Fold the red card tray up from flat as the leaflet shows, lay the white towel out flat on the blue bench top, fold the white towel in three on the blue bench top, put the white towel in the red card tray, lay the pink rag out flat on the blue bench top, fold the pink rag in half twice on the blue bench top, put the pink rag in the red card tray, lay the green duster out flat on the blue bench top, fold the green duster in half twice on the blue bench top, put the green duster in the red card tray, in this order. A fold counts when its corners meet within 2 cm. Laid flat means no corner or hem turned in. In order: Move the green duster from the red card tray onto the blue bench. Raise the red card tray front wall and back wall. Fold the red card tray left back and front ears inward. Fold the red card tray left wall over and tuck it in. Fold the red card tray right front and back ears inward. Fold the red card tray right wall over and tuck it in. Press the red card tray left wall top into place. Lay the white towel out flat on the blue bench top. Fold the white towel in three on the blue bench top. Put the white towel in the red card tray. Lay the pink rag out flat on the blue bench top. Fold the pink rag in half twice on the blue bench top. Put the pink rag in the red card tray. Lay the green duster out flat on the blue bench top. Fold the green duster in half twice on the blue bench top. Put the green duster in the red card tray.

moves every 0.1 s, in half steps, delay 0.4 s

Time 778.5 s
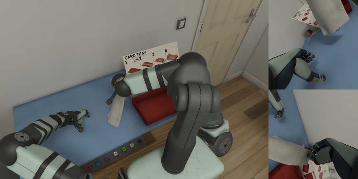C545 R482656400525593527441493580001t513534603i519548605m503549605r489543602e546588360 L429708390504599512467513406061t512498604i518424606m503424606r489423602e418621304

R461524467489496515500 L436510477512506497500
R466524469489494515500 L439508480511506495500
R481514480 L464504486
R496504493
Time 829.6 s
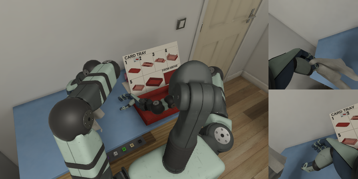C545 R483683404407534483482500598061t512503605i518576605m503577605r489577602e591635404 L443640377498600504598502483000t514463602i518452604m503453604r490455602e473581307

L498498499498474500500e543518539
L497498497498476500500
L499498496498484500500
L499500496
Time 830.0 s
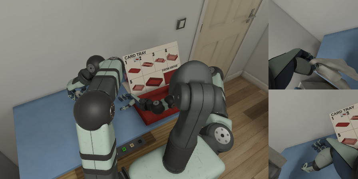C545 R483683404408534483482500598061t512503605i518576605m503577605r489577602e591635404 L443640377497600501600503504000t514463602i518452604m503453604r490455602e483583314

hold
hold
hold
hold
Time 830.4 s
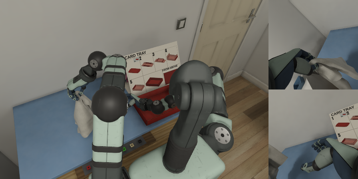C545 R483683404407534483482500598061t512503605i518576605m503577605r489577602e591635404 L443640378496600499598504518000t514463602i518452604m503453604r490455602e488586319

R500498498
R497498497 L497500497
L497500495
hold
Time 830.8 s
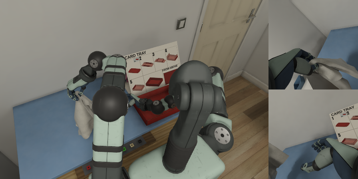C545 R483683404408534483482500598061t512503605i518576605m503577605r489577602e591635404 L443640377496600499598504518000t514463602i518452604m503453604r490455602e487586319

hold
hold
hold
hold
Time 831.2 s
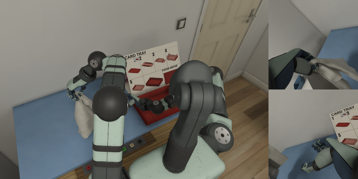C545 R483683404408534483482500598061t512503605i518576605m503577605r489577602e591635404 L442640377496600499598504518000t514463602i518452604m503453604r490455602e487586319

hold
hold
hold
hold
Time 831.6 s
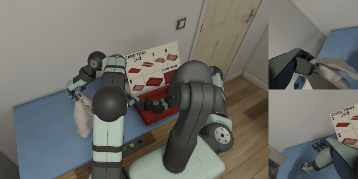C545 R483683404408534483482500598061t512503605i518576605m503577605r489577602e591635404 L442640377496600499598504518000t514463602i518452604m503453604r490455602e487586319

hold
hold
hold
hold
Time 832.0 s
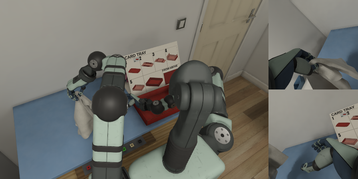C545 R483683404408534483482500598061t512503605i518576605m503577605r489577602e591635404 L442640377496600499598504518000t514463602i518452604m503453604r490455602e487586319

hold
hold
hold
hold
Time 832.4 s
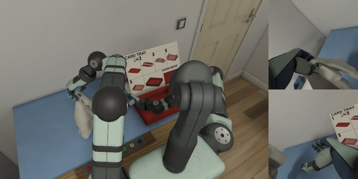C545 R483683404408534483482500598061t512503605i518576605m503577605r489577602e591635404 L442640377496600499598504518000t514463602i518452604m503453604r490455602e487586319

hold
hold
hold
hold
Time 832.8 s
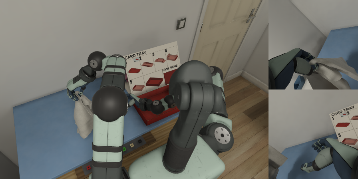C545 R483683404408534483482500598061t512503605i518576605m503577605r489577602e591635404 L442640377496600499598504518000t514463602i518452604m503453604r490455602e487586319

hold
hold
hold
hold
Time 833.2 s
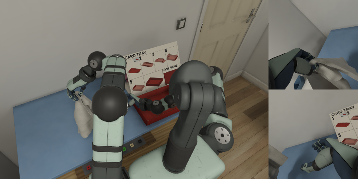C545 R483683404408534483482500598061t512503605i518576605m503577605r489577602e591635404 L442640377496600499598504518000t514463602i518452604m503453604r490455602e487586319

hold
hold
hold
hold
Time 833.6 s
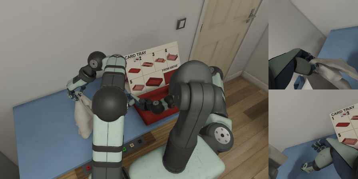C545 R483683404408534483482500598061t512503605i518576605m503577605r489577602e591635404 L442640377496600499598504518000t514463602i518452604m503453604r490455602e487586319

hold
hold
hold
hold
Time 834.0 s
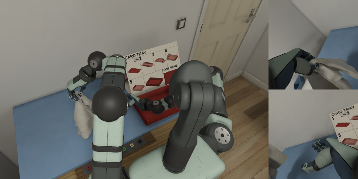C545 R483683404408534483482500598061t512503605i518576605m503577605r489577602e591635404 L442640377496600499598504518000t514463602i518452604m503453604r490455602e487586319

hold
hold
hold
hold
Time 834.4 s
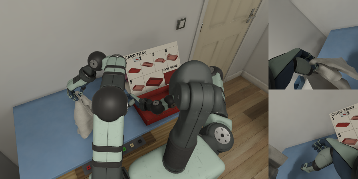C545 R483683404408534483482500598061t512503605i518576605m503577605r489577602e591635404 L442640377496600499598504518000t514463602i518452604m503453604r490455602e487586319

R476490494501486498500i500499500m500498500r500499500
R450480490502474493500t500501500m500499500r500496500
R437476487504468491500t500508500i500495500m500497500
R436476483502468493500t500502500i500497500r500498500
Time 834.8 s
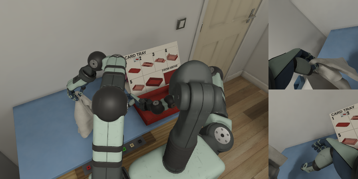C545 R483683404408534483482500598061t512503605i518576605m503577605r489577602e591635404 L442640377496600499598504518000t514463602i518452604m503453604r490455602e487586319

R436478483502468493500t500503500i500496500m500496500r500498500
R438484483502470493500t500502500m500498500r500498500
R450498480503482495500t500499500i500499500r500499500
R461510475t500501500i500498500m500499500r500499500
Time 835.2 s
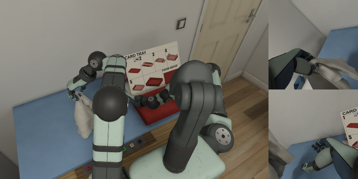C545 R472680401414538466464500593055t513506605i518573605m503575605r489574602e582628404 L442640377496600499598504518000t514463602i518452604m503453604r490455602e487586319

R465516474t500509500i500494500m500496500
R463518476t500501500i500499500m500499500
R466518478t500499500i500502500
R468514481e467520500
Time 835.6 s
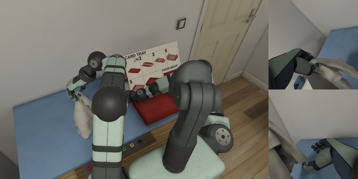C545 R460678397423542453448500585052t513507605i517571605m503572605r489572602e571626403 L442640377496600499598504518000t514463602i518452604m503453604r490455602e487586319

R480506486
R494502493
hold
hold
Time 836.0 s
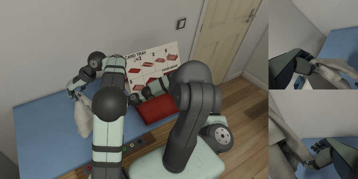C545 R453682393423542453448500585048t512509605i518570605m503571605r489572602e563629403 L442640377496600499598504518000t514463602i518452604m503453604r490455602e487586319

hold
hold
hold
hold
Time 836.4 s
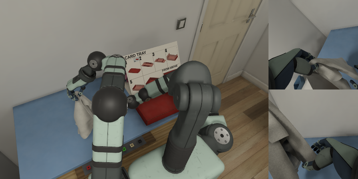C545 R451683392422542453448500586050t512508605i518571605m503571605r489572602e562629403 L442640377496600499598504518000t514463602i518452604m503453604r490455602e487586319

hold
hold
hold
hold
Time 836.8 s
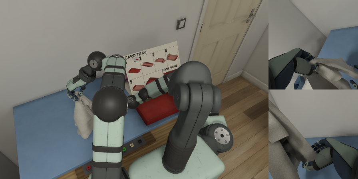C545 R451683392422542453448500586050t512508605i518571605m503571605r489572602e562629403 L442640377496600499598504518000t514463602i518452604m503453604r490455602e487586319

hold
hold
hold
hold
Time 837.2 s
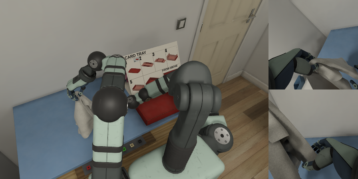C545 R451683392422542453448500586050t512508605i518571605m503571605r489572602e562629403 L442640377496600499598504518000t514463602i518452604m503453604r490455602e487586319

hold
hold
hold
hold
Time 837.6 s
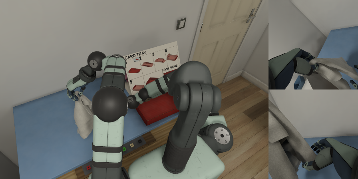C545 R451683392422542453448500586050t512508605i518571605m503571605r489572602e562629403 L442640377496600499598504518000t514463602i518452604m503453604r490455602e487586319

hold
hold
hold
hold
hold
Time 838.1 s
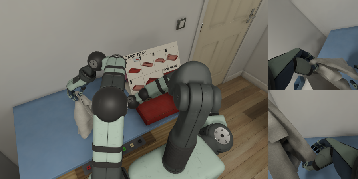C545 R451683392422542453448500586050t512508605i518571605m503571605r489572602e562629403 L442640377496600499598504518000t514463602i518452604m503453604r490455602e487586319

hold
hold
hold
hold
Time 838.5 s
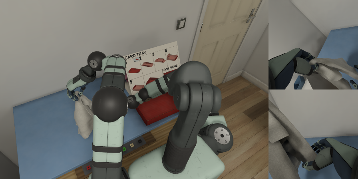C545 R451683392422542453448500586050t512508605i518571605m503571605r489572602e562629403 L442640377496600499598504518000t514463602i518452604m503453604r490455602e487586319

hold
hold
hold
hold
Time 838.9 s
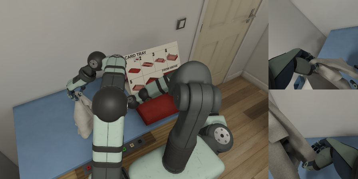C545 R451683392422542453448500586050t512508605i518571605m503571605r489572602e562629403 L442640377496600499598504518000t514463602i518452604m503453604r490455602e487586319

hold
hold
hold
hold
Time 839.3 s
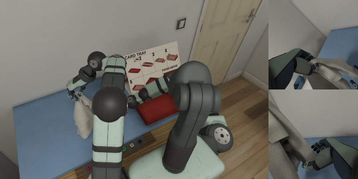C545 R451683392422542453448500586050t512508605i518571605m503571605r489572602e562629403 L442640377496600499598504518000t514463602i518452604m503453604r490455602e487586319

hold
hold
hold
hold
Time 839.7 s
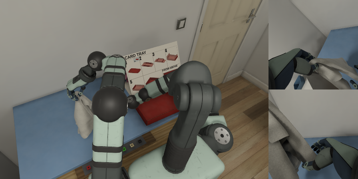C545 R451683392422542453448500586050t512508605i518571605m503571605r489572602e562629403 L442640377496600499598504518000t514463602i518452604m503453604r490455602e487586319

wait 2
Rt500501500i500497500m500497500r500497500
Rt500503500i500495500m500495500r500495500
hold
Rt500503500
Ri500498500
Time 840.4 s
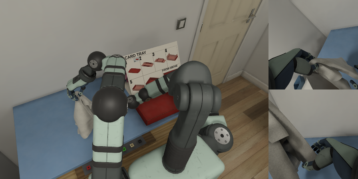C545 R451683392422542453448500586050t512508605i518571605m503571605r489571602e562629403 L442640377496600499598504518000t514463602i518452604m503453604r490455602e487586319

Rt500500499i500499500
Rt500503500i500497500m500497500r500497500
Rt500504500i500495500m500495500r500495500
Rt500505500r500495500
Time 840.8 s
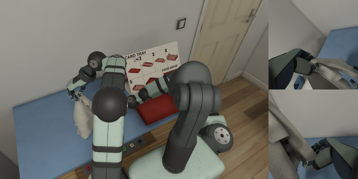C545 R451683392422542453448500586042t513511605i517566605m503566605r489567602e562629403 L442640377496600499598504518000t514463602i518452604m503453604r490455602e487586319

Rt500502500i500499500m500499500
Rt500507499i500496500m500498500
Rt500501500i500499500m500499500
Rt500503500i500497500m500496500r500497500
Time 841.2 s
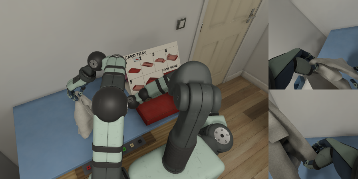C545 R451683392422542453448500586035t513515605i517562605m503562605r489563602e562629403 L442640377496600499598504518000t514463602i518452604m503453604r490455602e487586319

Rt500504500i500496500m500495500r500495500
Rr500495500
Rm500499500r500495500
Rt501511497i500494498m500497499r500494500
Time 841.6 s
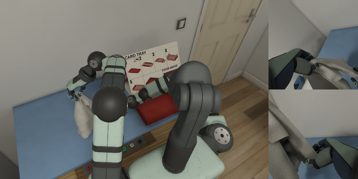C545 R451683392422542453448500586029t513518604i517560605m503560605r489561602e562629403 L442640377496600499598504518000t514463602i518452604m503453604r490455602e487586319

Rt501518495i500490497m500495498r500494500
Rt501518494i500489497m500494498
Rt501512496
Ri500495499m500496500r500497500
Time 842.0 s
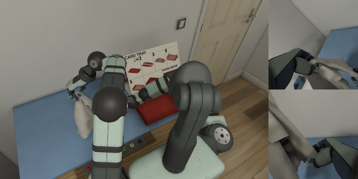C545 R451683392422542453448500586019t513523604i517555605m503556605r489555602e562629403 L442640377496600499598504518000t514463602i518452604m503453604r490455602e487586319

Rt501507498i500494498m500497500
Rm500497500r500497500
Rt501508497i499493498m500496499r500497500
Rt501509497i499492498
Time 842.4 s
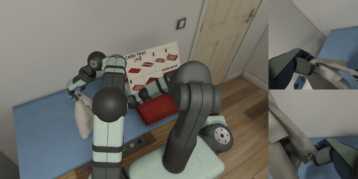C545 R451683392422542453448500586001t514536601i518548604m503551603r489550602e562629403 L442640377496600499598504518000t514463602i518452604m503453604r490455602e487586319

hold
Rt501510496i500491497m500496499r500498500
Rt501511496i500490497
Rm500495499r500498500
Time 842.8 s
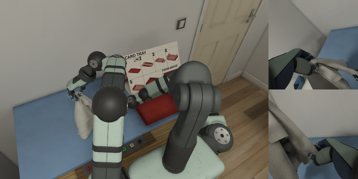C545 R451683392422542453448500586000t514536601i517548604m503549604r489547603e562629403 L442640377496600499598504518000t514463602i518452604m503453604r490455602e487586319

Ri499490496
R501498498t501512495i499489496m501495498r500498500 L501498498502502500500
R510492500503498495500t501513495 L500500498502512500500
R519484503506496490500 L500504498504524499500
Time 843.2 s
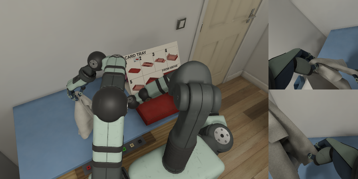C545 R451683392422542453448500586000t514536602i518548605m503548604r489545603e562629403 L442640377496600499598504518000t514463602i518452604m503453604r490455602e487586319

R524482506509496487500m500495498 L501504498506530500500
R526484506509496487500i498488495m500494498r500499500 L503504497506530500500
R524486506507498488500 L503504497506530499500
R520488507507498488500t501514494 L502506500506532499500
